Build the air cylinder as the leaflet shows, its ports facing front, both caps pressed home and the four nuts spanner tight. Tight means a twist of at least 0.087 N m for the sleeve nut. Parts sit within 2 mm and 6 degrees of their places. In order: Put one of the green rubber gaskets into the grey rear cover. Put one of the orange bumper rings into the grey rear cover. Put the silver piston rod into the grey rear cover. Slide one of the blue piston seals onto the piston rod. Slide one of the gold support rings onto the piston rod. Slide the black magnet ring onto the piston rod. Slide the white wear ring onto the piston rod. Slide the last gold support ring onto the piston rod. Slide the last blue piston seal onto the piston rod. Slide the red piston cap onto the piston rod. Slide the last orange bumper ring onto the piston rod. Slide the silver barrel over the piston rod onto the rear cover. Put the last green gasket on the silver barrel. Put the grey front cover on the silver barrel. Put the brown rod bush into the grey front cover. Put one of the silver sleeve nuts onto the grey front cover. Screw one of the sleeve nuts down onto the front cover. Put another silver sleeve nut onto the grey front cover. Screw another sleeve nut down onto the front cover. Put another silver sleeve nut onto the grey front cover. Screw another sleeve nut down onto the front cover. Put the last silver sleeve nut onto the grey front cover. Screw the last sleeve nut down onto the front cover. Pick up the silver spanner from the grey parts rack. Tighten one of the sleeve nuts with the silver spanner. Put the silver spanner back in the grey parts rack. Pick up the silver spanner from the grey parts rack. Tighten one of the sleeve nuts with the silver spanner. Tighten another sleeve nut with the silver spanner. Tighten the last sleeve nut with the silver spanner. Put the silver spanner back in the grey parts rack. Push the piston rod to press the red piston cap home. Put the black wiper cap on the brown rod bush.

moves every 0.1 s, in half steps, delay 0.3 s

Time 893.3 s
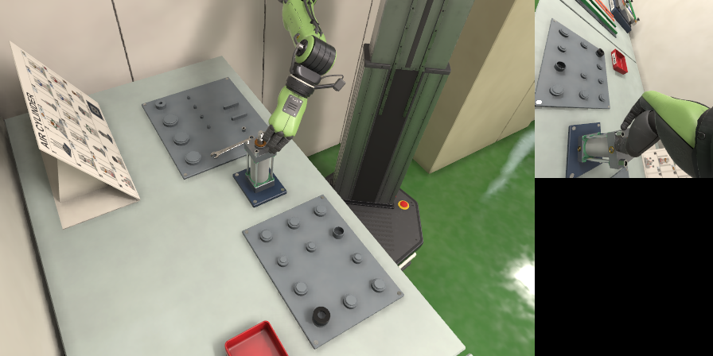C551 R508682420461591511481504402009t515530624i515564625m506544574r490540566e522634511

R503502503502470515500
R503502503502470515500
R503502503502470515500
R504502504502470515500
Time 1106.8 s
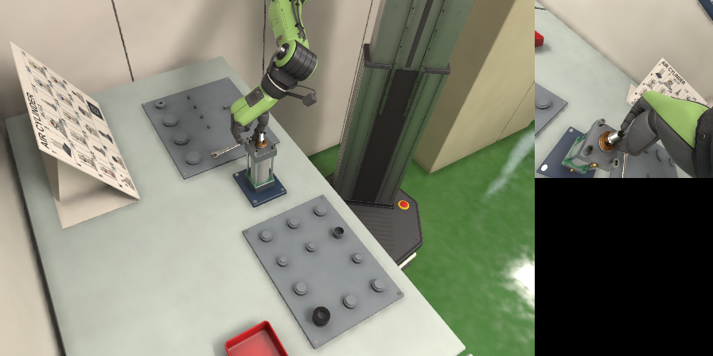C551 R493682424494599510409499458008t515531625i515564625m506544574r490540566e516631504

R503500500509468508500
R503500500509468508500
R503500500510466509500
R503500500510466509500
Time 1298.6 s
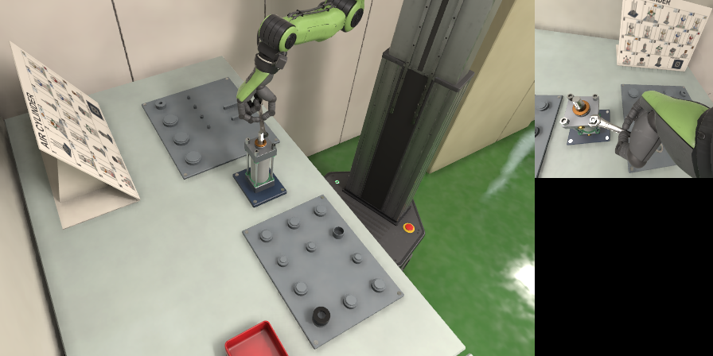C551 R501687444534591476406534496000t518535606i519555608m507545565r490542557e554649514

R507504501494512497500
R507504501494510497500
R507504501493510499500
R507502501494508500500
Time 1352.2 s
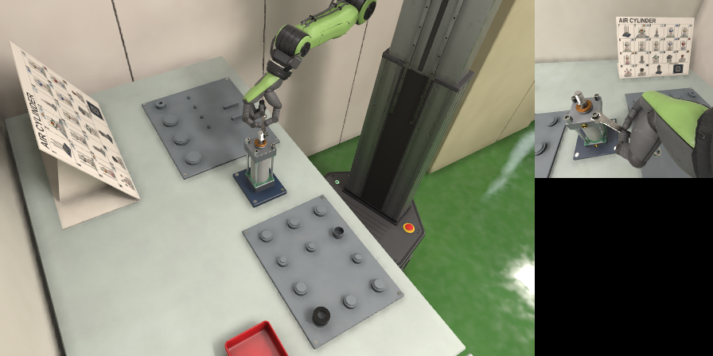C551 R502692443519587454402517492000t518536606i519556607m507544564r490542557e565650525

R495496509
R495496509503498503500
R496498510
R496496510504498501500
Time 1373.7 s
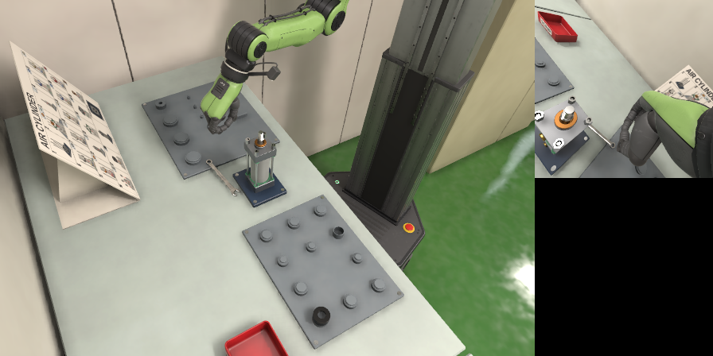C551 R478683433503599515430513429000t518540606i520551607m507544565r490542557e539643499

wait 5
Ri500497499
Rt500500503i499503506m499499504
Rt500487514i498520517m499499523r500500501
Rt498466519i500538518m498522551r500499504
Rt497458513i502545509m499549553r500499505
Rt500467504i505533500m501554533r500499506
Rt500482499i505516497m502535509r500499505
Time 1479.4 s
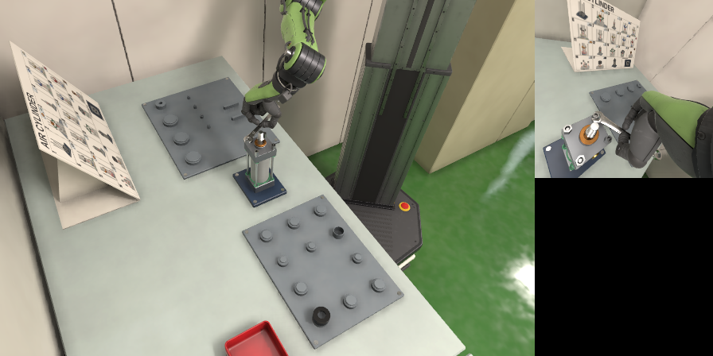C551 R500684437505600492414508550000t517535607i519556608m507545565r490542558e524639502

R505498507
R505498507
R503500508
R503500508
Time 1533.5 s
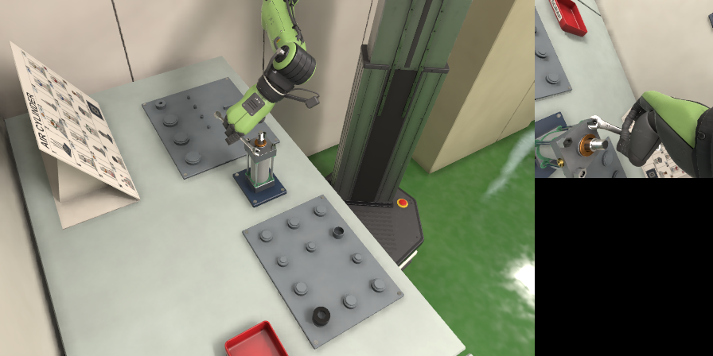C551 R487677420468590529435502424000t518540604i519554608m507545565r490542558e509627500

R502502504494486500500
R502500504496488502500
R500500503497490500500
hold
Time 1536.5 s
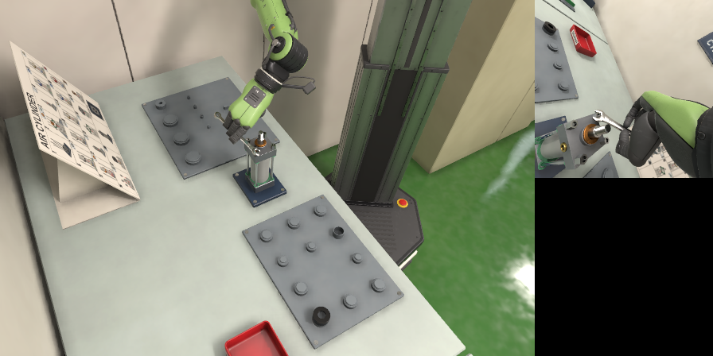C551 R487679422464593511451492413000t518538605i518560607m506544569r490541561e502616509

hold
Rr500501499
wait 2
R500498497500500500500
R498498496
Ri500497499
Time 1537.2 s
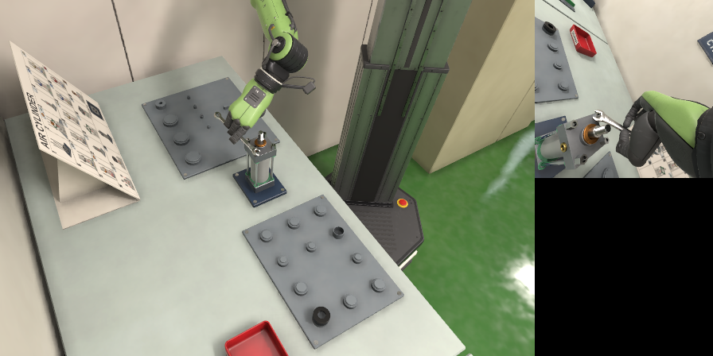C551 R487679422464593511451492413000t518538605i519560607m506544565r490542557e502616509

hold
Rt500502499i500497499
hold
hold
hold
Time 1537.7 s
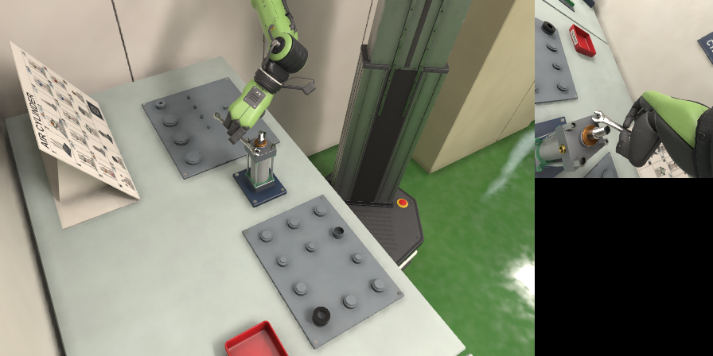C551 R487679421464593511451492413000t518537605i518559607m506544565r490542557e502617508

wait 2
R501498499501498501500
R500498497503496503500
hold
R500500497501496501500
hold
R499498499
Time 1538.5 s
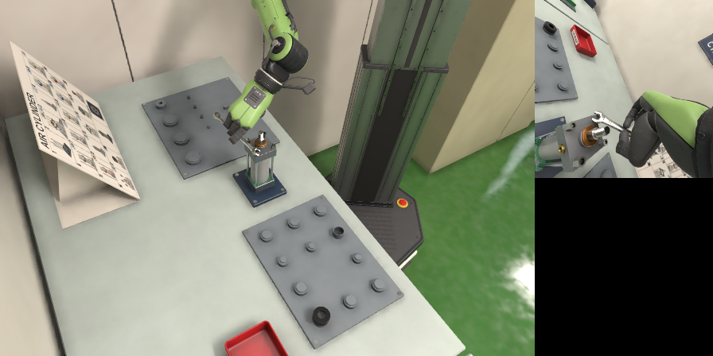C551 R486678421463592512453492412000t518537605i518559607m506544565r490542557e502617508

R497496500
R496496502500498503500
R494494500
R493494502
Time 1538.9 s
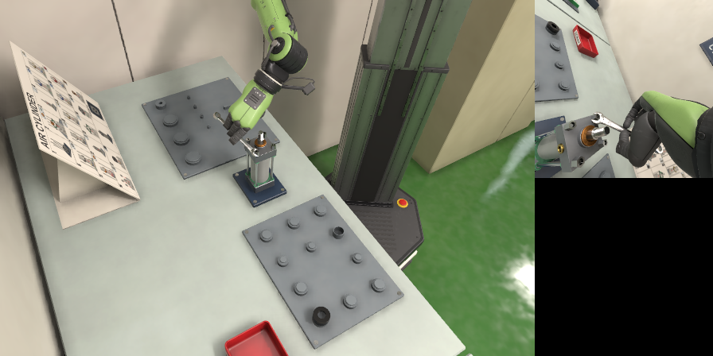C551 R486678421462592511454492412000t518537605i518559607m506544565r490542557e502617508

R493494502
R493494502500500503500
R494494500
R496494502501502501500
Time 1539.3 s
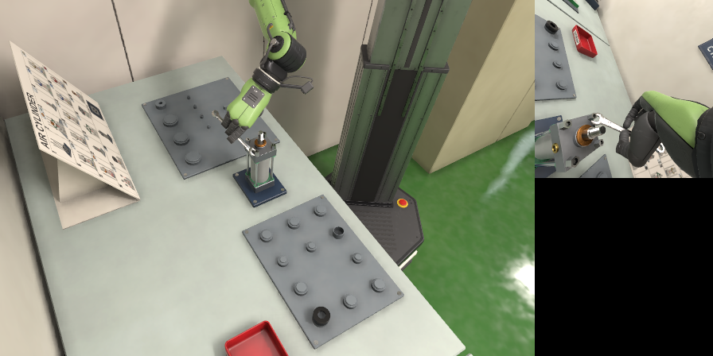C551 R485677421461591511455491411000t518537605i518559607m506544565r490542557e500615508

R496494502501504501500
R496494502503506503500
R496492502503508503500
R496490502504512504500
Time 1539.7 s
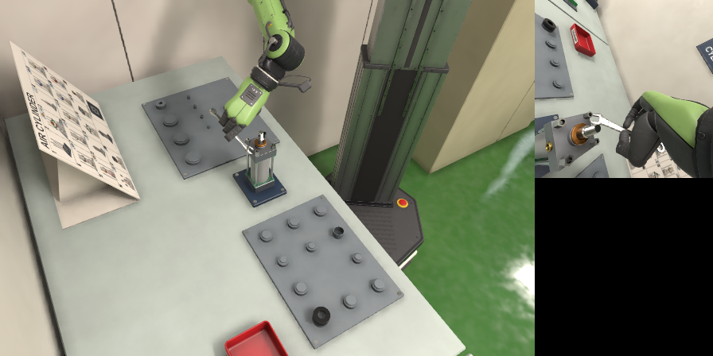C551 R483676421460591512454491412000t518537605i518559607m506544565r490542557e500614508

R497486503506514503500
R497486506506514503500
R497486506506514503500
R497486506506512503500
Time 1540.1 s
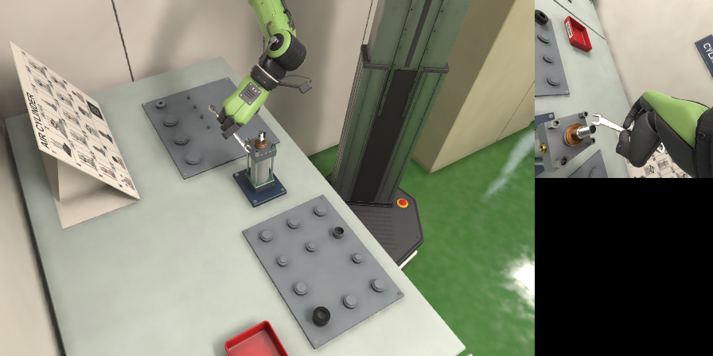C551 R482674422459590517448492415000t518537605i518559607m506544565r490542557e501616506

R499486507506512503500
R499488507506512503500
R500490506504512501500
R500490503504508501500
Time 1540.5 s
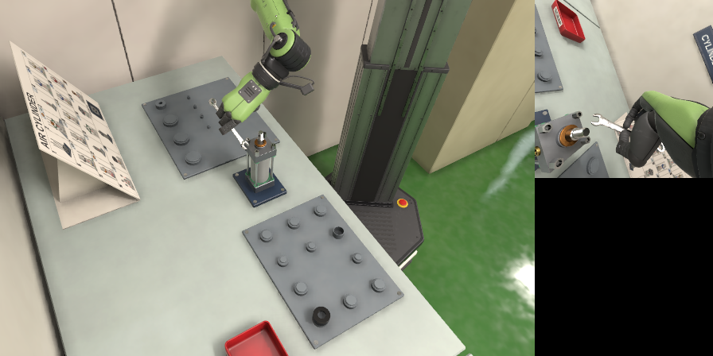C551 R482672423459588523441494419000t518537605i518559607m506544565r490542557e502618504

R501494501
hold
hold
hold
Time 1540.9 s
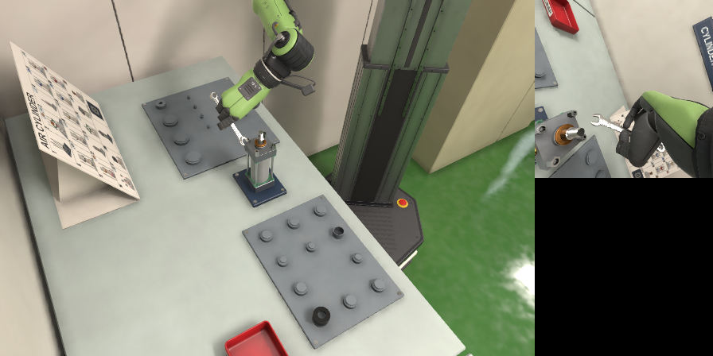C551 R482670425460587530435497424000t518537605i518559607m506544565r490542557e503620502

hold
B500500496
B500500483
B500500465
R499500504 B500500448
R499500504500502500500 B500500438
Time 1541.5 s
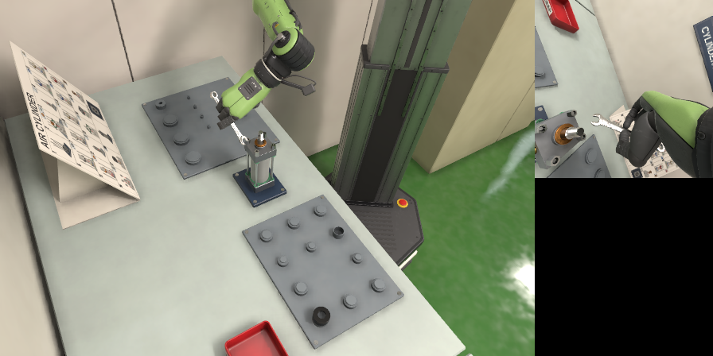C551 R482670425460587530435497424000t518537605i518559607m506544565r490542557e503620503

R499500504 B500500434
B500500437
B500500447
R503498497 B500500463
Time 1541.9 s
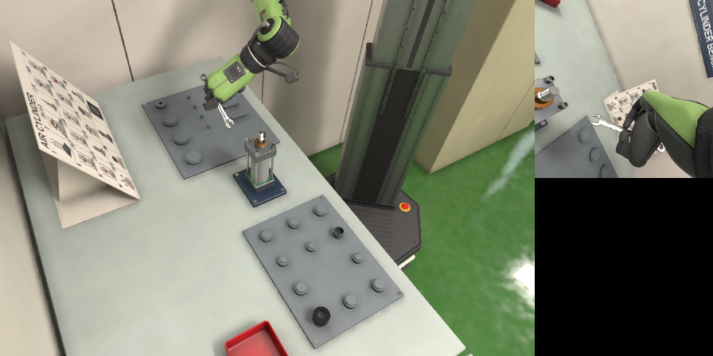C551 R471670447466587537424497436000t518537605i518559607m506544565r490542557e504620521

B500500483
R501498496
hold
hold
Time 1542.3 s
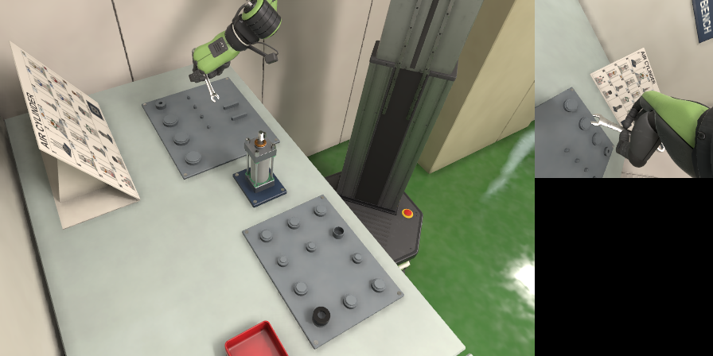C551 R464670467471587541415497447000t518537605i518559607m506544565r490542557e507620534

hold
hold
R504500496499498499500
R509502490497496497500
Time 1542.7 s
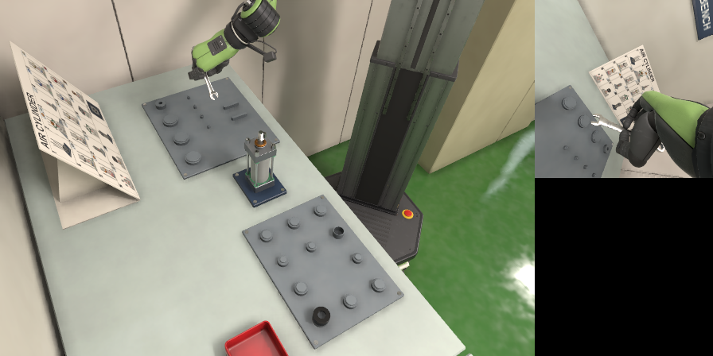C551 R464669466471587541415497447000t518537605i518559607m506544565r490542557e507620533

R516504485496494496500
R519506482496492496500
R520506480493492496500
R522504479493492496500
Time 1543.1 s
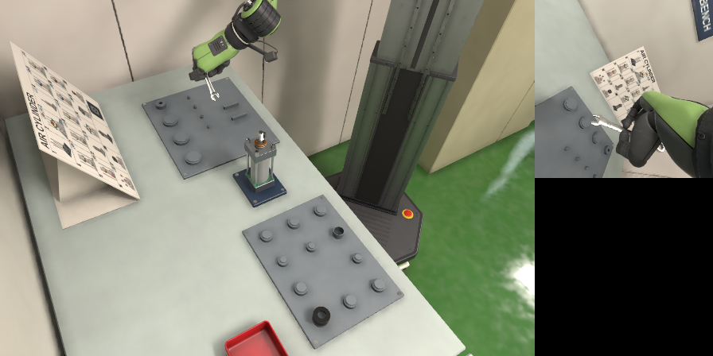C551 R466670465471587539416497445000t518537605i518559607m506544565r490542557e508621533

R523504478493492496500
R521502476493492496500
R523502478493492496500
R522502479493492496500
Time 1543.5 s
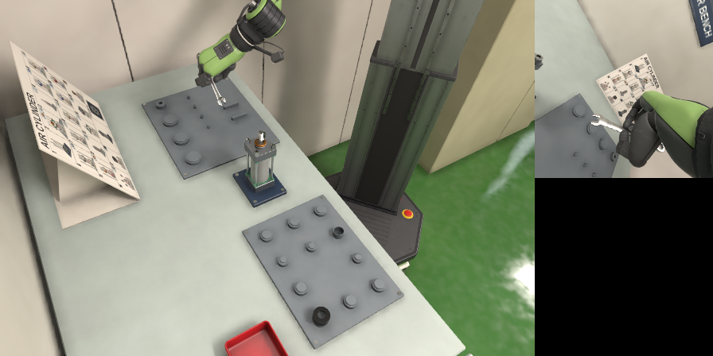C551 R470671460472590534420497441000t518537605i518559607m506544565r490542557e510623533

R522504479493492496500
R522504479493492496500
R522504479493492496500
R522506479493492496500
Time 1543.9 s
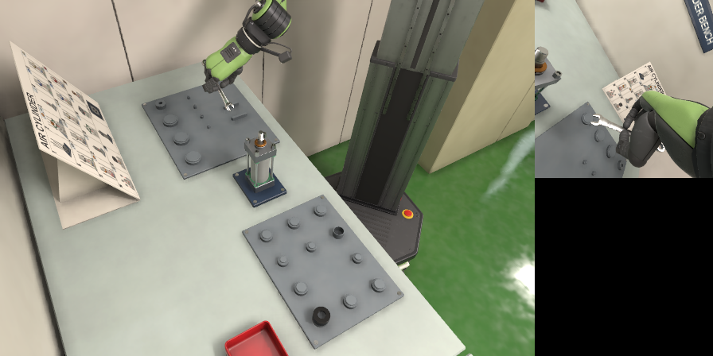C551 R474672456472592527423496436000t518537605i518559607m506544565r490542557e512626532

R522506479493492496500
R523506478493492496500
R522504479493492496500
R522504479493492496500
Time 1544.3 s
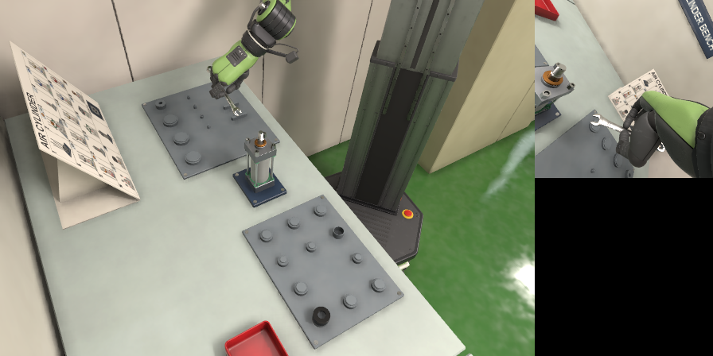C551 R478673451474594521427494432000t518537605i518559607m506544565r490542557e515628532

R524502479493494496500
R523502478493494496500
R523502478491492498500
R522504479491490498500
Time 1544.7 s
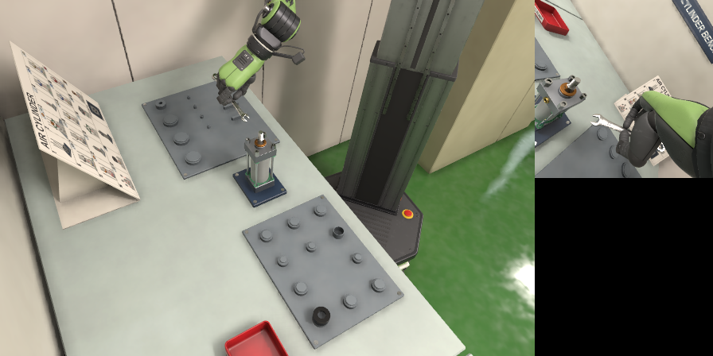C551 R483674446475596515431493428000t518537605i518559607m506544565r490542557e518631531

R520508478491488498500
R519514479493486499500
R515514484494488500500
R512510489497490500500
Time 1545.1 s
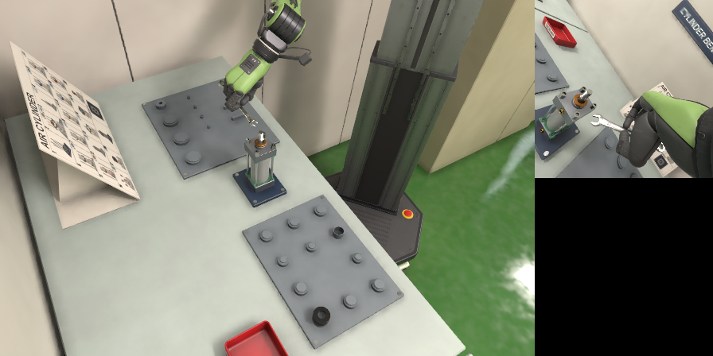C551 R487674441476597508435490425000t518537605i518559607m506544565r490542557e522634530

Rt500503498
R503502497
hold
hold
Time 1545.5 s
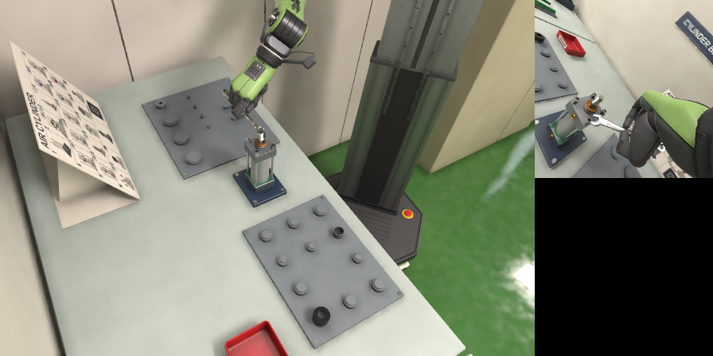C551 R490677438476597502441487420000t518537605i518559607m506544565r490542557e524635530

hold
R503498500499500499500
R504498501
R504500501497502497500
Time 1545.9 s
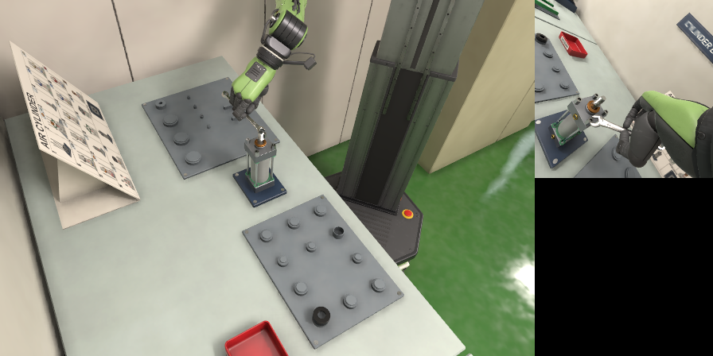C551 R490677438476597502441487420000t517538605i518559607m506544565r490542557e524636530

R503504500
R503504500499500499500
R501504499
hold
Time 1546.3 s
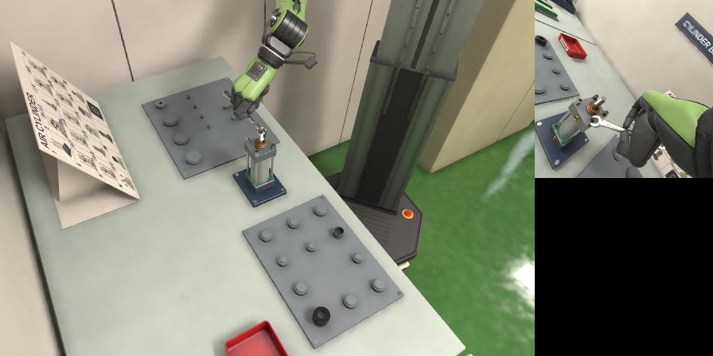C551 R491677438477597501440487421000t517538605i518559607m506544565r490542557e525635531

R500502497
hold
hold
R501500499503500500500
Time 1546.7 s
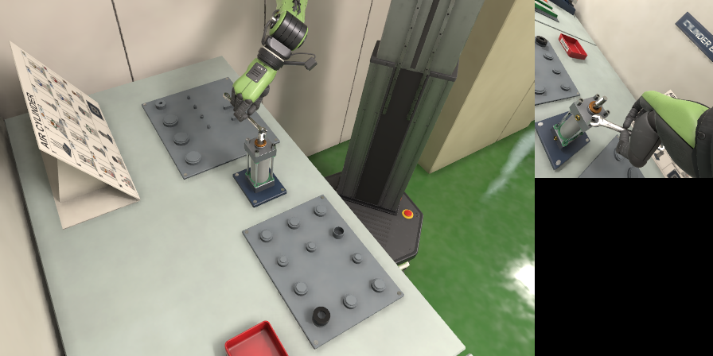C551 R491678438477597501441487421000t517538605i518559607m506544565r490542557e525636530

R500500497504500501500
R500500497504500501500
R500500497504500501500
R501500499506500500500
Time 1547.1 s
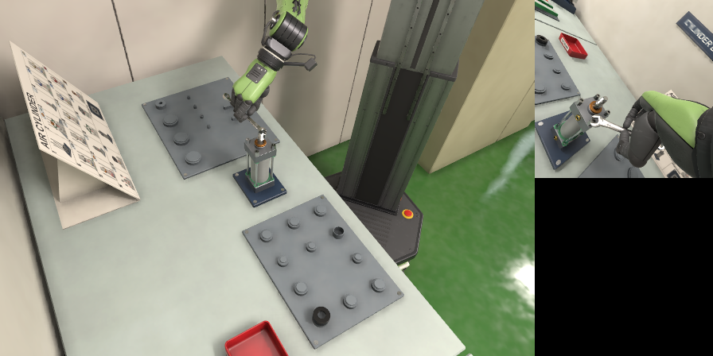C551 R491678437477597502441488420000t517538605i518559607m506544565r490542557e525636530

R501500499506500500500
hold
R500500500503500500500
R500500500503500500500
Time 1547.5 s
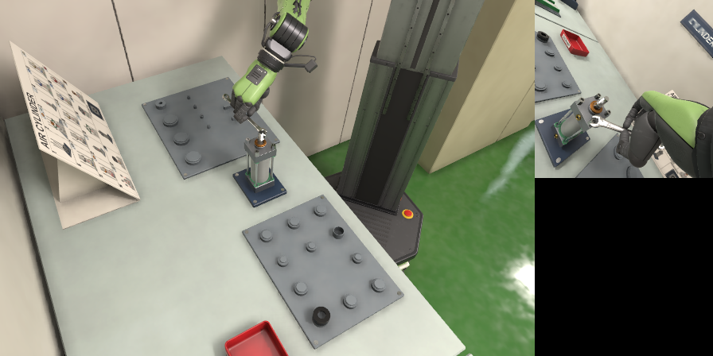C551 R491678437477597506441491420000t517538605i518559607m506544565r490542557e526638527

R501502501
R501504501
R500504503
R500502500
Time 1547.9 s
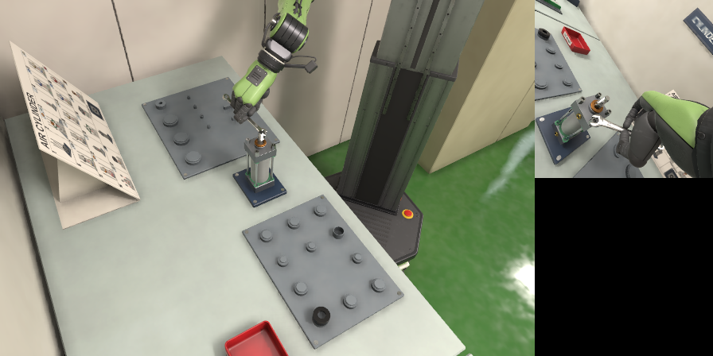C551 R491678437477597507441492420000t517538605i518559607m506544565r490542557e527638527

hold
R500500500
hold
hold
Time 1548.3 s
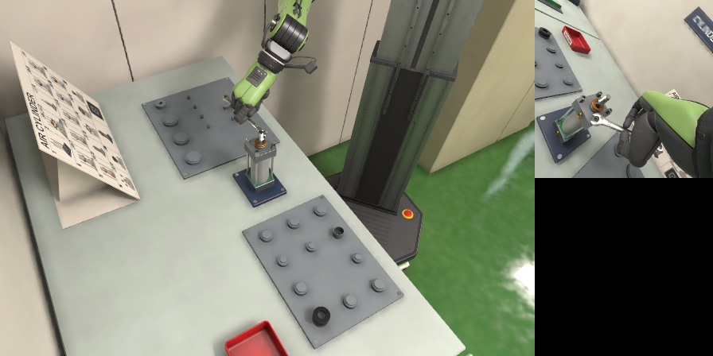C551 R491679437477597507441492420000t517538605i518559607m506544565r490542557e527638527

hold
hold
R501500501
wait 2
R500500500503500500500t501503499i500498500
R500498497507498501500
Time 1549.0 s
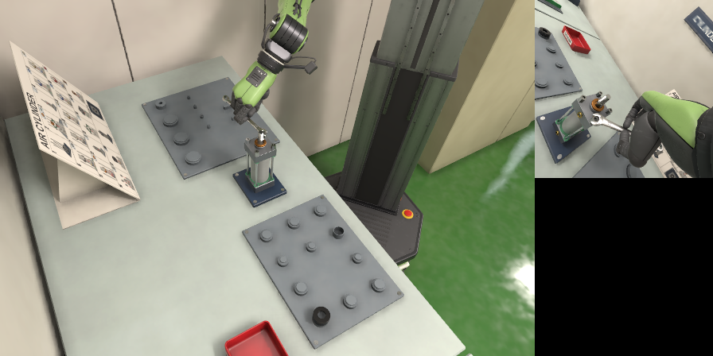C551 R491679437477597507441492420000t517538605i518559607m506544565r490542557e527638527

R501498496507498501500
R501498496507498501500
R500502500501500499500
R500504503496504499500i501497498
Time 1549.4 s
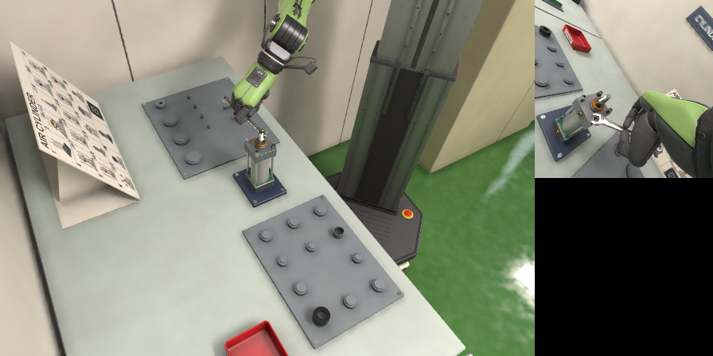C551 R491679437477597510441494419000t518538605i518559608m506544565r490542557e527639525

R499506507491504498500
R499504504490502499500
R499502501496502499500
R500500500503500500500
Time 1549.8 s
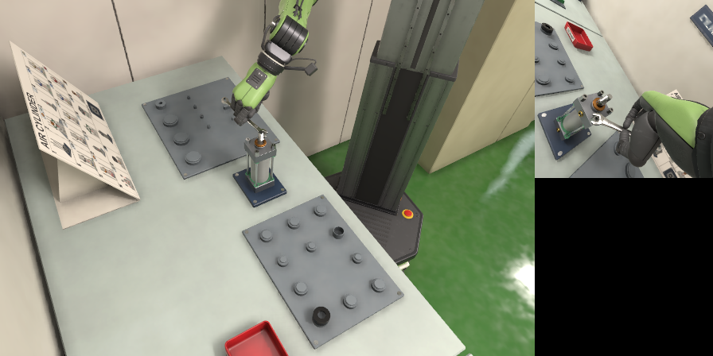C551 R491680437478597510440495420000t518538605i518559608m506544565r490542557e527639526

hold
hold
R500500500501502499500
R501500501501504499500
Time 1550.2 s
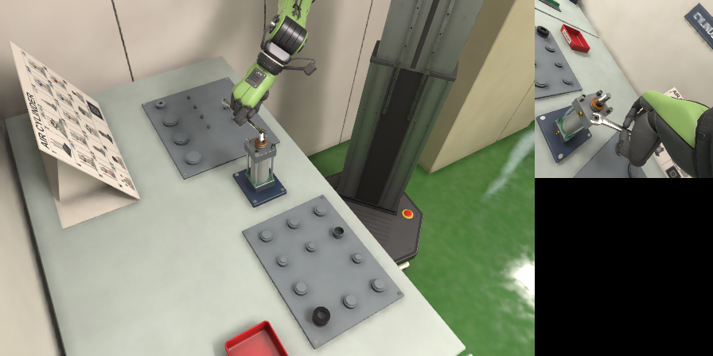C551 R491680438478597509440493420000t518538605i519559608m506544565r490542557e527638526

R500502503501508496500
R502502504500510494500
R503504505497512495500
R502502507497510495500
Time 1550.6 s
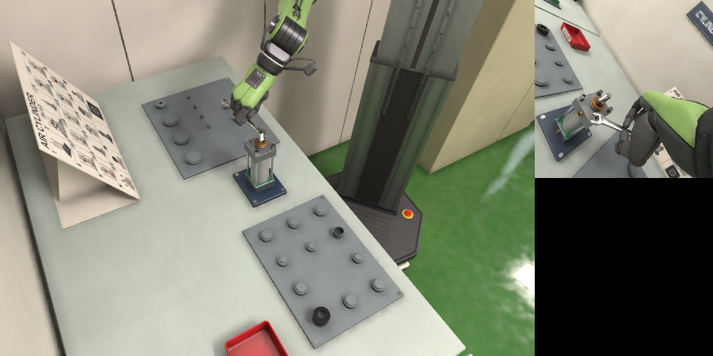C551 R491680438479597510438494421000t518538605i519559608m506544565r490542557e527639525

R502502507498510496500
R503504508498510496500t500501499
R503504508498510496500
R505504510498512496500
